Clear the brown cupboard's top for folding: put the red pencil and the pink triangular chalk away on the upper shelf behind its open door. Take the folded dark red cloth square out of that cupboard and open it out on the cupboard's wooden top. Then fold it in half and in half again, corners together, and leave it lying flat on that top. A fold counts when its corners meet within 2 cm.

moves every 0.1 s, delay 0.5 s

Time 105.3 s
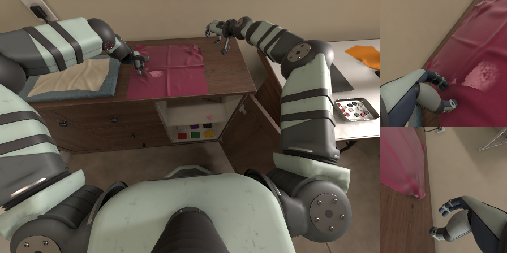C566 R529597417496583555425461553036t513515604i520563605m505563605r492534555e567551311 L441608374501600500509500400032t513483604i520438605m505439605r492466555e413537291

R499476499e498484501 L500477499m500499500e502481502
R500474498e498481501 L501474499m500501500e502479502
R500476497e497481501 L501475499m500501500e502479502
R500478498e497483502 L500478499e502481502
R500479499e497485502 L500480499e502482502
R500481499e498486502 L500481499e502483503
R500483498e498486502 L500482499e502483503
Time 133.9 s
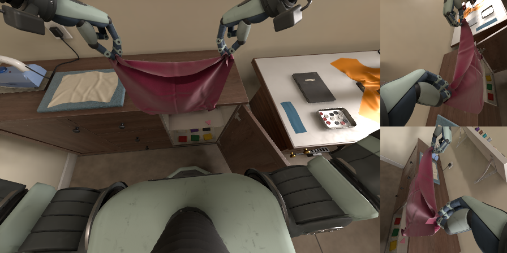C566 R524553325500600500422500563000t513538601i519548604m504546603r491536547e596517269 L453551320500600499439499421000t515462602i520452605m505454604r492464547e395519253

R499532515 L500531514
R499529520 L501529518
R497527525 L499526524
R495525529 L497524529501500500500
R495524530501500500500 L494522532
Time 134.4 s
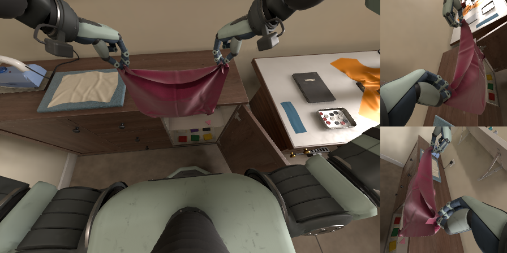C566 R524564329500600500422500563000t513538601i519548604m504546603r491536547e597520272 L453562323500600500439500421000t515462602i520452605m505454604r492464547e393522255

R497521530502500500500 L494520534502500500500e506510522
R497517532503500501500 L494518536503500500500e507511523
R497514534504500501500 L494516537504500500500e509510523
R498513535504500500500 L495515538504500500500e511509523
R498513536504500500500 L496515539504500500500e514510525
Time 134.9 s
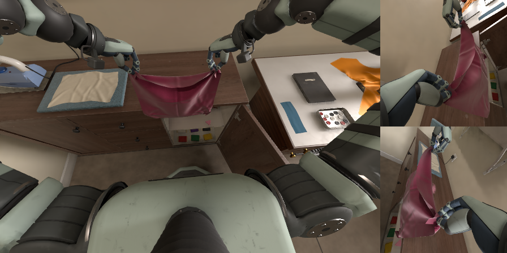C566 R522579341500600499422500563000t513538601i519548604m504546603r491536547e595525281 L452576336500600500439500421000t515462602i520452605m505454604r492464547e393527263

R498512536505500501500 L497513538505500500500
R497511535505501501500 L498511537505500501500
R497509533505501501500 L499508534505500501500
R497507531505500500500 L499507532505500500500
R497506530506500500500 L498506531506499500500
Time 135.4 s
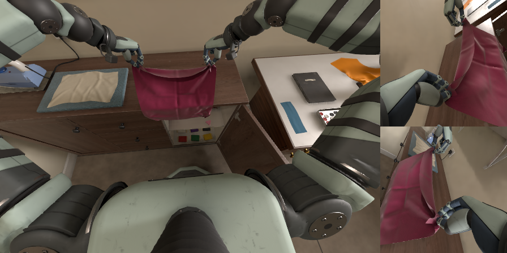C566 R521587359500600504422497563000t513538601i519548604m504546603r491536547e588529291 L450585356500600504439503421000t515462602i520452605m505454604r492464547e397531274

R496505529506500501500 L498506530506499500500
R496505529506500501500 L498505530506500501500t500488495
R497505528505500501500 L498506530506500501500
R498505525505500500500 L498505526505500501500
R498505522505500500500 L498505521504500500500
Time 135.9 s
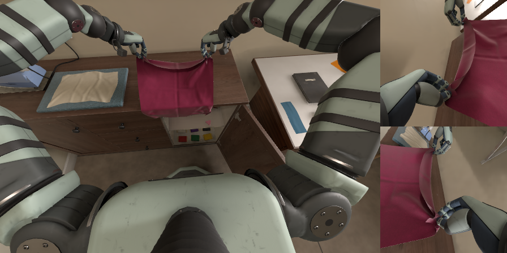C566 R520593378499599513423491563000t513538601i519548604m504546603r491536547e579534299 L449591375500599512439509421000t515462602i520452605m505454604r492464547e405536285

R498503515 L498502514504500500500
R498501508502500501500 L499501508
R499500503 L500500503
R499499500501500500500
R500499499
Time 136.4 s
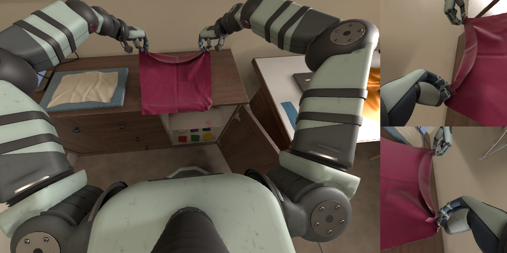C566 R518596393499598521423485562000t513538601i519548604m504546603r491536547e571539305 L448594390498598521439516422000t515462602i521452605m505454604r492464547e414541293

hold
hold
hold
L500498498
hold
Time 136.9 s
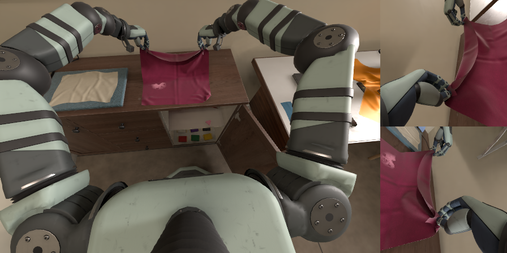C566 R517597397498597524423483561000t513538601i519548604m504546603r491536547e568542308 L448595394498597524439518423000t515462602i521452605m505454604r492464547e417544296

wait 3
R500500497 L500500495
R499501494500499500500 L500501491499500500500
R498502489499498499500e503503501 L500503484498501500500
R497503485498497499500 L500505478497501500500
R497505484498496499500 L500509473496501500500e484501491
R496505484498495499500 L500512470495501500500
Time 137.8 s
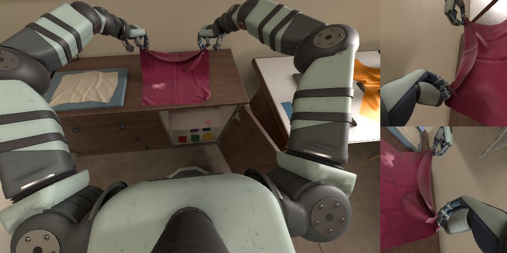C566 R517597397498597524423483561000t513538601i519548604m504546603r491536547e568542308 L448594394498597524439518423000t515462602i521452605m505454604r492464547e417544295

R494505487497495499500 L500515468495501500500
R493504490497496499500 L500515467495501500500
R492504492497496499500i499494498 L500517468495501500500
R491504493497496499500 L501518470495502499500
R491504495497495499500 L501519471495502499500
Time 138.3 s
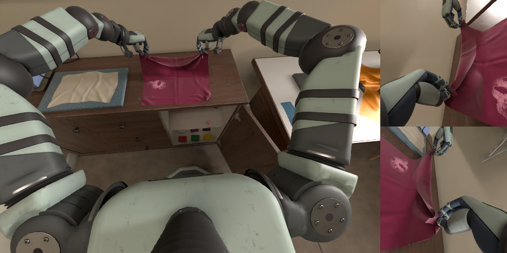C566 R516599392498598522420485558000t513538601i519548604m504546603r491536547e571542307 L448597386499598520438515423000t515462602i521452605m505454604r492464547e410542291

R491504495497495499500 L501519471496501500500
R490503495497495499500 L500518472496501500500
R490503495497496499500 L500516473496501499500e488508492
R489503497497496499500 L500515477e488510493
R489503499497496499500 L500515480498500499500
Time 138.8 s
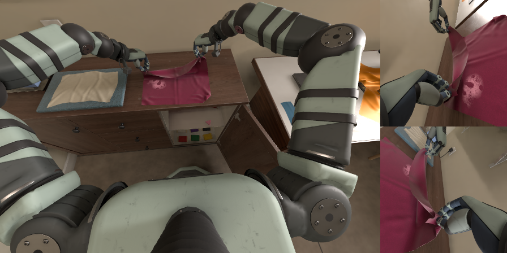C566 R512601387498599517415490552000t513538601i519547604m504546603r491536547e569542307 L447606370499599511436508423000t515462602i521452605m505454604r492464547e401542285

R488502500498495500500 L500515482498500499500
R489502500498496500500 L501514484498500499500
R491501499498497500500 L501511487
R493500498 L501509491500500499500
R496500498500499500500 L501507494
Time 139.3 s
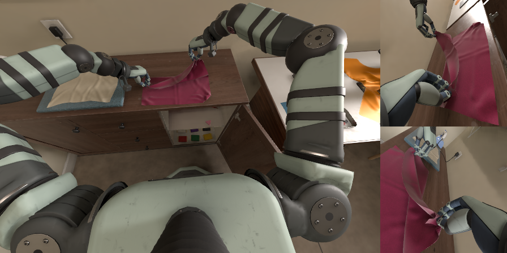C566 R507603386499599511411494546000t513538601i519547604m504546603r491536547e563543309 L447615356500600505435504424000t515462602i521452605m505454604r492464547e394546280

R498500499 L501504497
L501501499
hold
hold
hold
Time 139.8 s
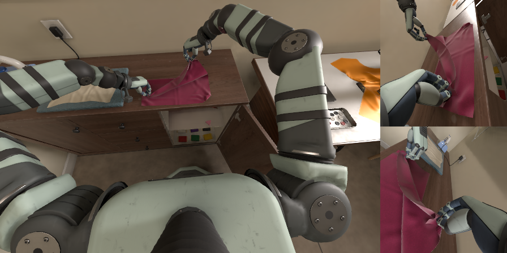C566 R501605386499600507408496540000t513538601i519547604m504546603r491536547e556546311 L447622349502600503435504424000t515462602i521452605m505454604r492464547e390549277

hold
hold
R501499498 L501499500
hold
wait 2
L501501499
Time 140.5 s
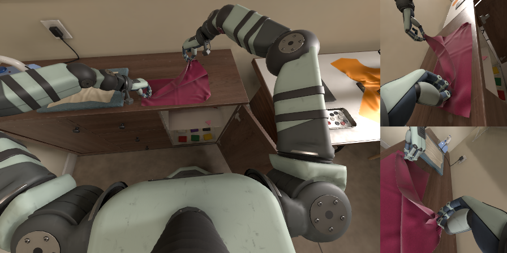C566 R501605386499600507408496540000t513538601i519547604m504546603r491536547e555546311 L447624348502600503435504424000t515462602i521452605m505454604r492464547e390550277

L500503499
L500507500
L500509500
L501509499
L501505499500501500500
L501502499
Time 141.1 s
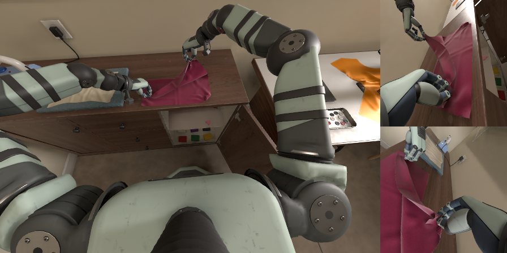C566 R501605386499600507408496540000t513538601i519547604m504546603r491536547e555546311 L448624348502600503435504424000t515462602i521452605m505454604r492464547e390550277

hold
hold
hold
hold
L500499498t499493497i498507497m500504498r500501502
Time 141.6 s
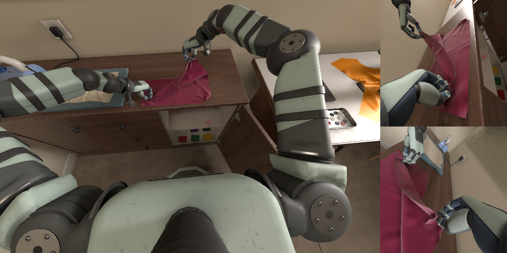C566 R501605386499600507408496540000t513538601i519547604m504546603r491536547e555546311 L447628349502600503435504424000t515462602i521452605m505454604r492464547e390552278

L499499497t498501500i499503499m500501500r500502505
L498499496t498511502i499496500m500494501r500501505
L498499496t498509502i500499500m500497501r500501505
L498499496t498511502i500495500m500493501r500500505
L498499496t499504501i500499500m500498500r500501504
L498499496t500505500i500496500m500495500
L498499496t500501500i500499500m500499500
L498500496t500504500i500496500m500496500
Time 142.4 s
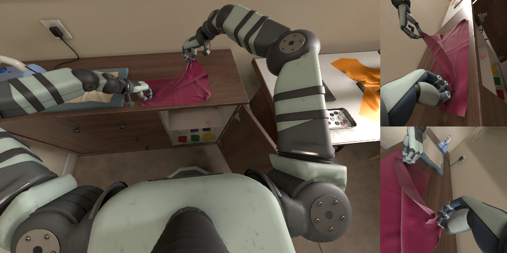C566 R501605386499600507408496540000t513538601i519547604m504546603r491536547e555546311 L447628348502600503435504424000t514465603i520452605m505453605r492466551e390552278

L498500496t500506500i500494500m500494500
Lt500509500i500491500m500491500
hold
hold
hold
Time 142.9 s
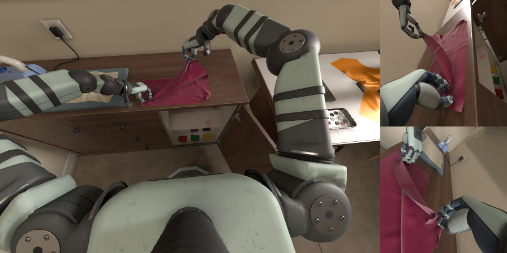C566 R501605386499600507408496540000t513538601i519547604m504546603r491536547e555546311 L445628346502600503435504424015t512475604i520447605m505447605r492467556e388552276

hold
hold
hold
hold
L502499500t500498500i500501500m500501500
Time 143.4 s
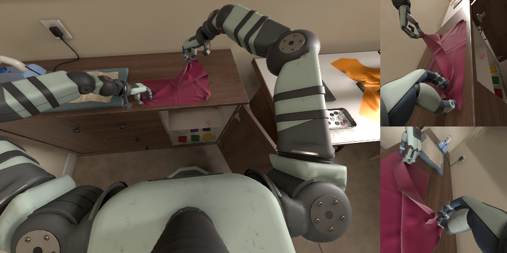C566 R501605386499600507408496540000t513538601i519547604m504546603r491536547e555546311 L445628346502600503435504424033t512484605i520438605m505437605r492467556e388552275

L502498501t500495500i500504500m500505500
L503498502t500494500i500505500
L503498502t500495500i500505500m500505500
L504498502t500495500i500505500m500505500
L504498502t500496500i500505500m500505500
L503499502t500496500i500505500m500505500
L503500502t500496500i500505500m500505500
L503500502t500496500i500505500m500505500
L503499501t500495500i500505500m500505500
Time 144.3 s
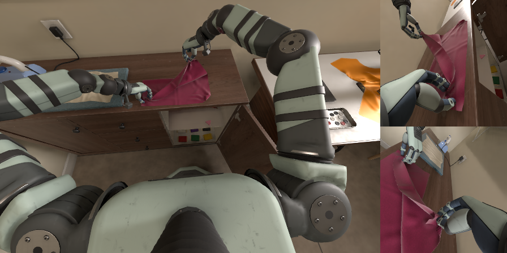C566 R501605386499600507408496540000t513538601i519547604m504546603r491536547e555546311 L446628347502600503435504424023t512478605i520442605m505442605r492467556e389552276

Lt500495500i500505500m500505500
Lt500495500i500505500m500505500
Lt500495500i500506500m500505500
Lt500495500i500506500m500505500
Lt500494499i500507498m500506499
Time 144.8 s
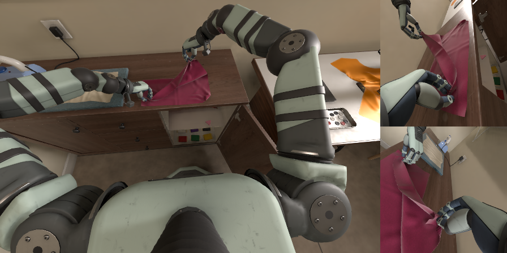C566 R501605386499600507408496540000t513538601i519547604m504546603r491536547e555546311 L447628348502600503435504424010t513473605i520450605m505450605r492467556e390551278

Lt500492499m500507499
Lt501489497i498505499m500505497r500500499
Lt502481493i496508497m499509494r500500498
Lt503474490i495511495m498513492r500500497
hold
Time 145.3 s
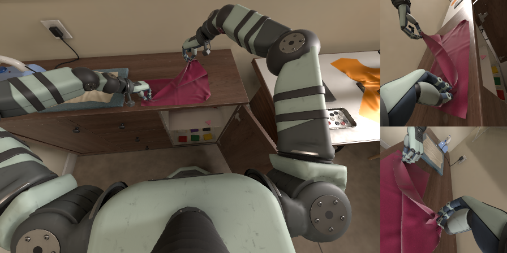C566 R501605386499600507408496540000t513538601i519547604m504546603r491536547e555546311 L447628348502600503435504424000t512468605i521456606m505456606r492467556e390551278

Lr500500498
Lr500500498
Lr500500498
Lr500500498
Lr500500498
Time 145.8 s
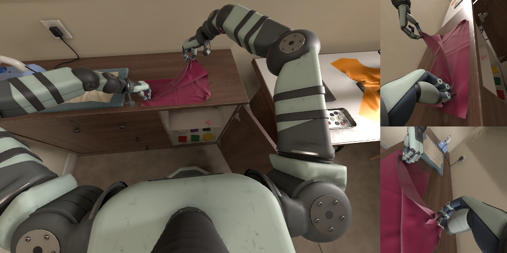C566 R501605386499600507408496540000t513538601i519547604m504546603r491536547e555546311 L447628348502600503435504424000t512467606i521459605m506456607r492466554e390551278

Lr500500498
L500496500r500499498
L500493500499499501500
L501490501497499502500r500499499
L502490501495500504500r500499499
L502491501491500508500
L502493502488500511500r500499499
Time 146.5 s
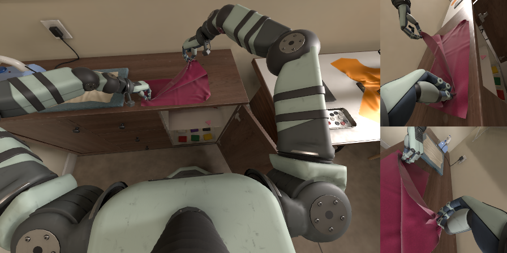C566 R501605386499600507408496540000t513538601i519547604m504546603r491536547e555546311 L447628348502600503435504424000t512466606i523460605m507455607r492466550e390551278

L502494502486500512500r500499499
L501495501485500512500
L501496501484500513500
L502496501485500513500
L502496501486500512500
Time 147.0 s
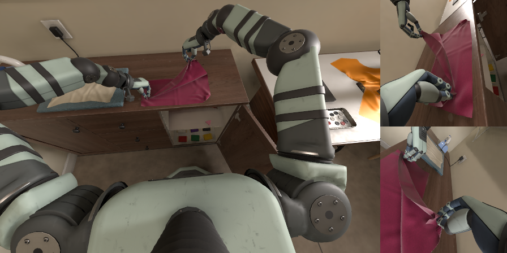C566 R501605386499600507408496540000t513538601i519547604m504546603r491536547e555546311 L447624349496600495435494424000t512466606i523460605m507455607r492465548e395546281

R501499498 L501497501487500511500
L501498500490500509500
L502498500494500506500
L501498499497500503500
hold
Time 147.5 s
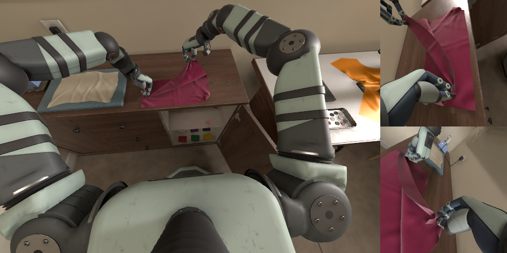C566 R500605386499600507408496540000t513538601i519547604m504546603r491536547e555546311 L447622349475592469441460430000t512466606i523460605m507455607r492464547e414539292

hold
hold
hold
hold
hold
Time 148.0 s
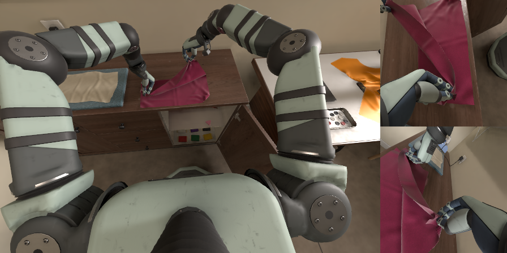C566 R500605386499600507408496540000t513538601i519547604m504546603r491536547e555546311 L447620349463582456447442438000t512466606i523460605m507455607r492464547e429539298

L499500498
hold
hold
hold
hold
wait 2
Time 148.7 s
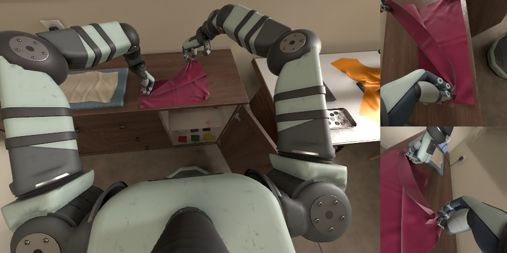C566 R501605386499600507408496540000t513538601i519547604m504546603r491536547e555546311 L447620349463582456447442438000t512466606i523460605m507455607r492464547e429539298

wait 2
L500502497
L500504495
L499508493501500499500
L498510492502500498500
L498511494503500497500
L500510497506500495500
L500508498509500493500e473509493
L500505498511500491500
L500502498513500489500
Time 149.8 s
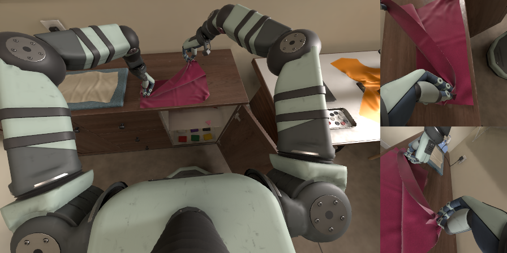C566 R500605386499600507408496540000t513538601i519547604m504546603r491536547e555546311 L446622348463582456447443438000t512466606i523460605m507455607r492464547e427539297

L500501498514500488500
L499500498514500488500
L499501498514500488500
L500501499515500488500
L500501499514500489500
